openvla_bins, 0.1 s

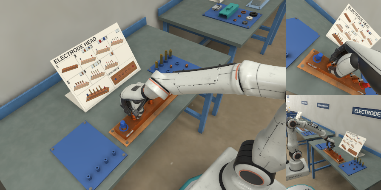R -40 84 962, 6 65 75, -75 -47 47, 16, tips 21 47 176, 34 85 177, 9 83 178, -14 61 80, -31 59 72. Base. Camera 826, -7 -68 -73

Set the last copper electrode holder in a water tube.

127 128 129 128 129 129 34 128 127 128 128 129 128 128 129 128 128 128 128 128 128 128 128 128 128
